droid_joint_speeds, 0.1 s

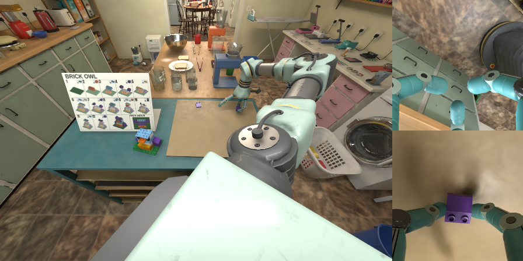R joints 66 100 -90 77 -103 81 36, 232 -720 904, 0 0 -100, -9 100 0, 89, tips 0 -23 146, 18 16 149, -95 55 129. L joints 123 79 -107 117 -122 126 -84, 360 424 1094, -1 0 -100, 21 -98 0, 27, tips 0 22 133, 18 -11 133, -18 -10 133. Torso joints 401. Base. Head -54 50. Camera 68 -63 1431, 38 -52 -77, -81 -59 0

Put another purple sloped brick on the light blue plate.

[0.00, 0.08, 0.13, 0.34, -0.17, 0.11, 0.26, 0.48, 0.000, 0.000, 0.000, 0.000, 0.000, 0.000, 0.000, 0.000, 0.000, 0.00, 0.00, 0.00, 0.00, 0.00, 0.00, 0.00, 0.81, 0.000, 0.000, 0.000, 0.000, 0.000, 0.000, 0.000, 0.000, 0.000, 0.000, 0.000, 0.000, 0.00, 0.00, 0.00]
